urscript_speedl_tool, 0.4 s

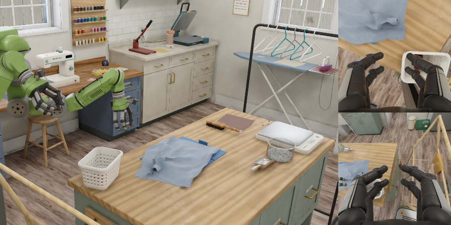R -422 563 1451, 72 64 -28, -47 14 -87, 28, tips 19 -22 146, 18 22 147, -18 22 147, -18 -22 147. L -185 780 1802, 20 98 -6, -28 0 -96, 50, tips 18 33 146, 18 -32 147, -18 -33 147, -18 33 146. Camera 1924, 2 36 93, 100 -5 0

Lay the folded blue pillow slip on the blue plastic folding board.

halt
